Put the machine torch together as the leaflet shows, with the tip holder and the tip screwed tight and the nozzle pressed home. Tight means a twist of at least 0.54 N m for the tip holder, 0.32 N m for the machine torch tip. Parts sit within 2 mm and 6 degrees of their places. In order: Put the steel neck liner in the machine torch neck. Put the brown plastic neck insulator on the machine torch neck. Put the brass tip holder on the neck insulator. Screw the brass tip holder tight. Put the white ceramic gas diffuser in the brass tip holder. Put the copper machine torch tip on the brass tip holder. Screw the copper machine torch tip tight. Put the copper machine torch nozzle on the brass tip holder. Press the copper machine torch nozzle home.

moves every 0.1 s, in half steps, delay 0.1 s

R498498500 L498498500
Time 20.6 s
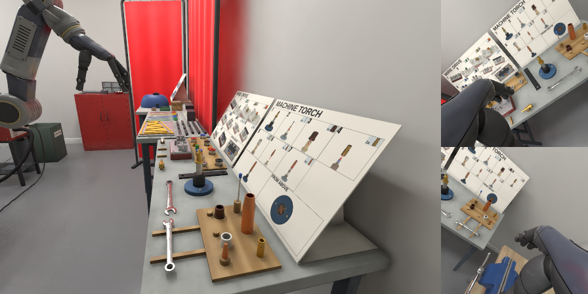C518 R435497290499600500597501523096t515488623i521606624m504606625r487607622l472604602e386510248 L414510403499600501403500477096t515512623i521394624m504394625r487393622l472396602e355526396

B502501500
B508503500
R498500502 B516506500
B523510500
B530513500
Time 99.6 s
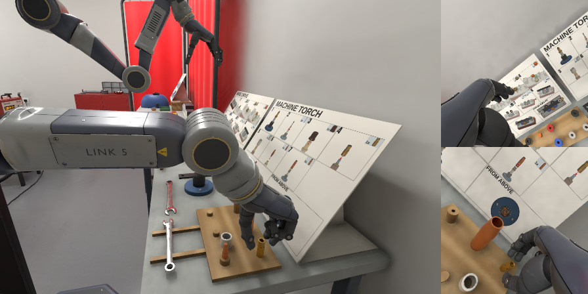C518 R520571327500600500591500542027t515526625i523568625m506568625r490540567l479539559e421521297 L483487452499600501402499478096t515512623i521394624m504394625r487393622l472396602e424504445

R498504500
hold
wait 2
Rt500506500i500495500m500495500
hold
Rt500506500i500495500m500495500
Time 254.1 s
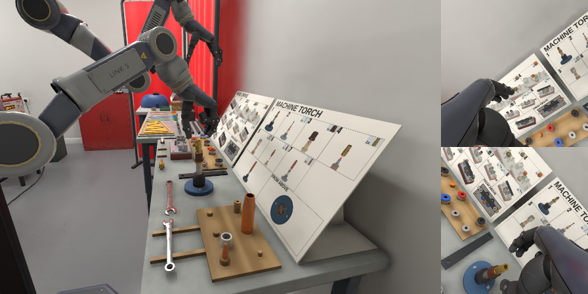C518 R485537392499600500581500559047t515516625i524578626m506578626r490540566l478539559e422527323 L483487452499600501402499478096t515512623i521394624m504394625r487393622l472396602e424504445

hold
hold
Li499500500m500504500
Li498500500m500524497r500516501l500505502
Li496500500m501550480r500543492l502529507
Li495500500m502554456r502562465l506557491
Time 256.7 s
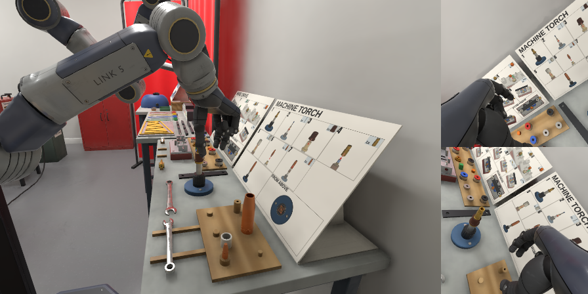C518 R495537357499600500555500584047t515516625i524578626m506578626r490540566l478539559e422526311 L477498428499600501403500478054t515500624i515405625m506456574r490460566l479461560e417511445

R516502450500486500500 L481528442t500493501i500505501m500500499
R513500456500488500500 L479528440t500486500i500513500m500500498r500500498l500500498
R510498465500488500500 L478528436t500500499i500502499m499500500r500500501l501500500
R505498475500492500500 L480528434t500504497i500498496m500500501r500500501l500500501
R500498484498496500500 L480528432t500500498i500499500m500500501r500500501l500500501
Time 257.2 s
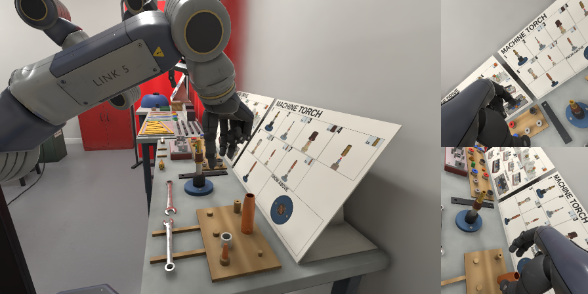C518 R500537345499600500544500590047t515516625i524578626m506578626r490540566l478539559e426523307 L472506411499600501403500478040t515491624i515414626m506457573r490460565l479461559e413516438

L478530432t500502498i500497499m500500501
R498498500 L476534434t500498498i500502499
L476538436t501489501i501513498m500500498r500500498l500500499
L479544438t500502499i500503492m501500500r499500500l501500500
L483550446t500501493i500499492
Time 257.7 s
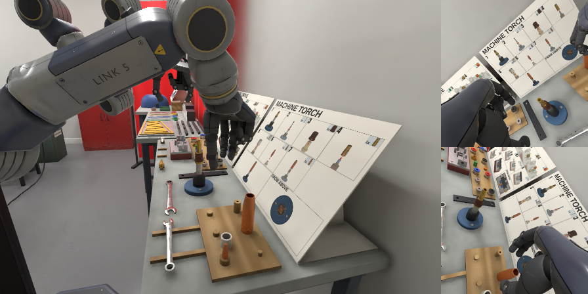C518 R500537343499600500543501590047t515516625i524578626m506578626r490540566l478539559e426522306 L466516392499600501403500478033t516487623i516420623m506456573r490460565l479461559e409520431

L484556454t499504493i499496492m500500501r500500501l500500501
L487562461t499498491i499500495
L492566469t500493499i500507498m500500499r500500499l500500499
L493566479t500499498i500501497m500500501r500500501l501500500
L494566487t500497498i500502500m499500500r500500501e469514510
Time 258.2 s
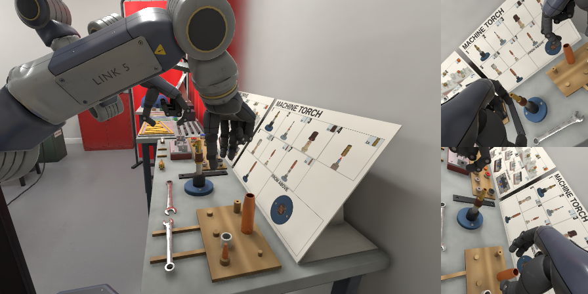C518 R500537343499600500543501590047t515516625i524578626m506578626r490540566l478539559e427522306 L464533381499600501403499478032t515486614i515421613m506457574r490460565l479461559e401525427

L497566492t500490496i501508499m500500498r500500499l500500499
L500562496t501497494i501503496m500499500r499500500l499500500
L498560496t501500495m500500501r499500500l500500501
L498558496t500503497i500498497r500500501l500500501
L498554496i500501499
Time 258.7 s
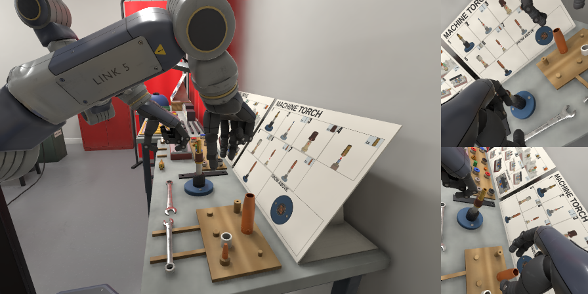C518 R500537343499600500543501590047t515516625i524578626m506578626r490540566l478539559e426522306 L464550378499600501402499478027t516483607i516424608m506456574r489460566l478461560e393529429

L500550496t500498499i501507498m500500499r501500499l501500499
L500546496t501497499i500501499m501500500r501500500
L498542496t501492498i501505498m500500498r500500498l500500498
L496538497t500499500i500501501m500500501r499500500l500500501
L496532498t500499500i500502500m499500500l500500501
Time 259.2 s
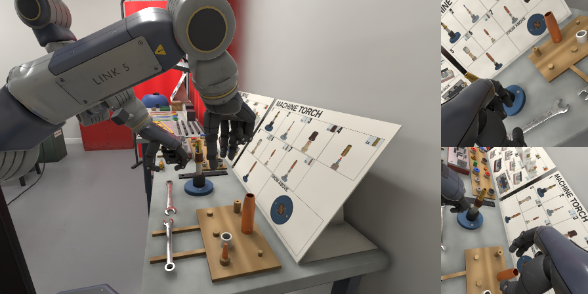C518 R500537343499600500543501590047t515516625i524578626m506578626r490540566l478539559e426522306 L464563377499600501402499478022t516479606i517428606m506456574r491460565l479461559e388531429

L498526500t501493498i501507498m500500498r500500499l500500499
L500522500t501497500i500503500m501500500r500500501l501500500
L500514500i500499501m500500501r500500501
L498508500t500496500i500504500m499500500r500500499l500500499
L498504500t500501501i500500501m500500501r500499500l500500501
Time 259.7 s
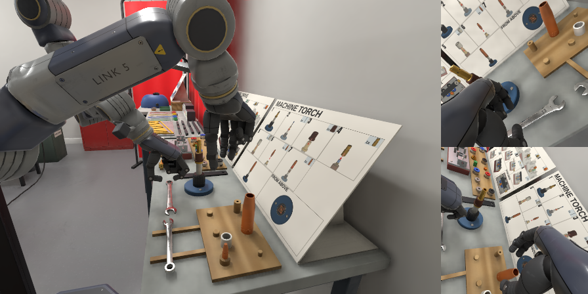C518 R500537343499600500543501590047t515516625i524578626m506578626r490540566l478539559e426522306 L464570376499600501402499478015t517475606i517433607m506457574r490460566l479461559e386531429

Lt500495499i501506499m500500499r500500499l500500499
Lt500501501i499498501m500500501r500500501l500500501
L498498502
Li499497501
Lt500501500i500499500
